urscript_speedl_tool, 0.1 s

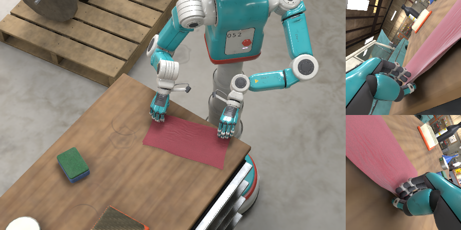R -48 1509 1048, 0 100 0, -35 0 -94, 7, tips 10 22 82, 14 39 83, 2 40 83, -9 40 81, -19 40 72. L 135 1503 979, -17 88 -45, 31 48 82, 10, tips 10 -21 82, 14 -41 83, 3 -40 83, -9 -40 80, -19 -42 72. Camera 1522, -1 82 57, 100 1 0

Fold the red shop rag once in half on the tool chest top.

speedl(in_tool([-0.004, -0.016, -0.001, 0.00, 0.00, 0.00]), a=5) # right
rq_move(178) # right
set_thumb([-0.002, -0.009, 0.003]) # right
set_index([0.000, 0.000, 0.000]) # right
set_middle([0.000, 0.000, 0.000]) # right
set_ring([0.000, 0.031, 0.000]) # right
set_little([0.000, 0.015, 0.000]) # right
speedl(in_tool([-0.002, 0.006, -0.013, 0.00, 0.00, 0.00]), a=5) # left
rq_move(176) # left
set_thumb([0.000, 0.011, 0.000]) # left
set_index([0.000, 0.000, 0.000]) # left
set_middle([0.000, 0.000, 0.000]) # left
set_ring([0.001, -0.029, -0.001]) # left
set_little([0.001, -0.027, -0.001]) # left
